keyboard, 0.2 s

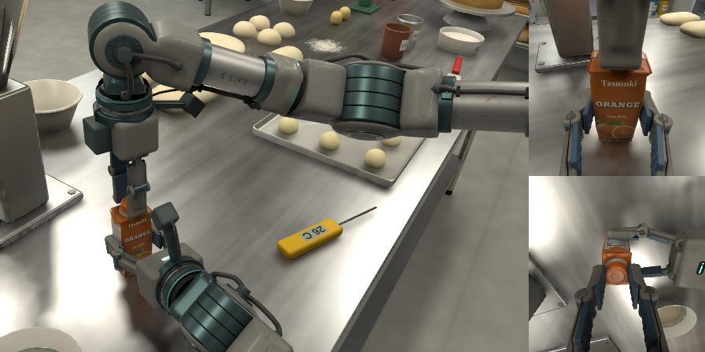R -134 431 547, 0 100 0, 64 0 -77, 26. L -132 504 546, -60 21 77, 79 0 61, 46. Camera 558, 6 57 82, 99 -11 0

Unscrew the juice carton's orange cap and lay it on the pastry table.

R> q17 x11 L> x8
